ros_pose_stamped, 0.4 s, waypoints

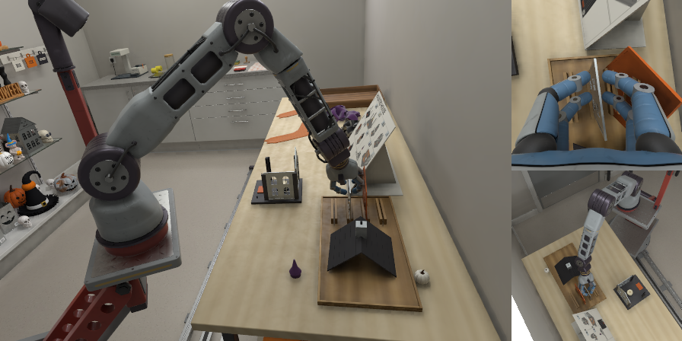R 837 104 109, 41 35 -84, 83 -53 18, 16, tips 18 -16 146, 18 16 146, -18 16 146, -18 -16 146. Base. Camera 358 -757 702, 18 87 -46, 96 -26 -12
pose: {position: {x: 0.8369, y: 0.1037, z: 0.1087}, orientation: {x: -0.831, y: -0.482, z: -0.275, w: 0.048}}
gripper: {position: 0.0156}
thumb: {thumb_x: 0.0184, thumb_y: -0.0160, thumb_z: 0.1463}
index: {index_x: 0.0184, index_y: 0.0157, index_z: 0.1463}
middle: {middle_x: -0.0184, middle_y: 0.0158, middle_z: 0.1464}
ring: {ring_x: -0.0184, ring_y: -0.0156, ring_z: 0.1462}
base: {forward: 0.0000, left: 0.0000, turn_left: 0.000}

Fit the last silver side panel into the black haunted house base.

pose: {position: {x: 0.8366, y: 0.1037, z: 0.1086}, orientation: {x: -0.832, y: -0.482, z: -0.271, w: 0.050}}
gripper: {position: 0.0078}
thumb: {thumb_x: 0.0184, thumb_y: -0.0125, thumb_z: 0.1463}
index: {index_x: 0.0184, index_y: 0.0122, index_z: 0.1463}
middle: {middle_x: -0.0184, middle_y: 0.0108, middle_z: 0.1464}
ring: {ring_x: -0.0184, ring_y: -0.0116, ring_z: 0.1462}
